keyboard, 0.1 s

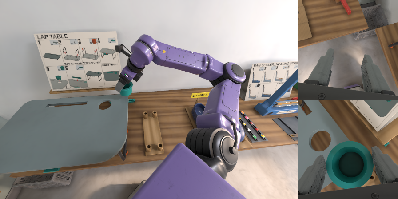R -125 324 412, -53 82 21, 37 0 93, 81. L -542 277 -201, -53 82 21, 36 -1 93, 50. Base. Head -44 47. Camera 678, 0 73 68, 100 0 0

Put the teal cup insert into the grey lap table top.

R> a15 f4 s11 q3 x21
